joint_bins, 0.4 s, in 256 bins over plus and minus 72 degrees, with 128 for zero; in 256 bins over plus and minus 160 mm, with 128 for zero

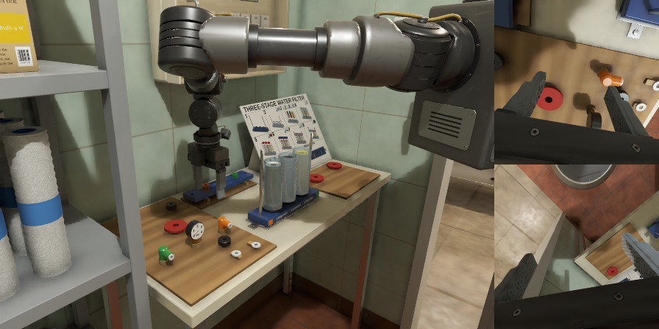R joints 139 24 -85 138 -66 47 -142, 291 -125 423, 0 0 -100, 0 100 0, 110. L joints 107 75 -126 103 -69 0 -125, 397 549 103, -1 -1 -100, -88 -48 1, 76. Torso joints 757. Base. Camera -445 726 481, 89 -30 -34, -31 -95 1

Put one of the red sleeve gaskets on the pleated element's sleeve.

128 128 128 128 128 128 128 255 116 131 132 102 135 134 101 177 127 128 128 128
